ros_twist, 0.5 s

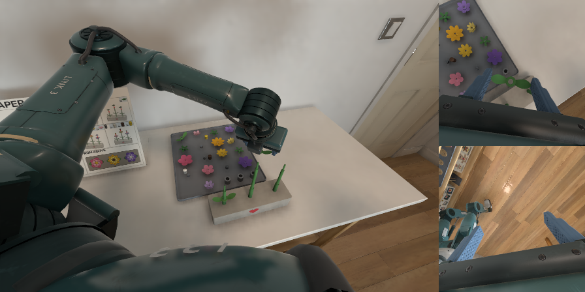R 230 -541 1149, 0 0 -100, 0 -100 0, 110. L 474 83 1012, 50 -2 -87, -4 -100 0, 69. Base. Head 26 44. Camera 103 36 1357, 65 31 -70, 44 -90 0

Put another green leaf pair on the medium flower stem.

right_twist: {linear: {x: 0.000, y: 0.000, z: 0.000}, angular: {x: 0.00, y: 0.00, z: 0.00}}
right_gripper: {position: 0.110}
left_twist: {linear: {x: -0.031, y: -0.088, z: 0.043}, angular: {x: 0.00, y: -0.01, z: 1.03}}
left_gripper: {position: 0.065}
cmd_vel: {linear: {x: 0.000, y: 0.000}, angular: {z: 0.000}}
head: {pan: 0.00, tilt: 0.00}
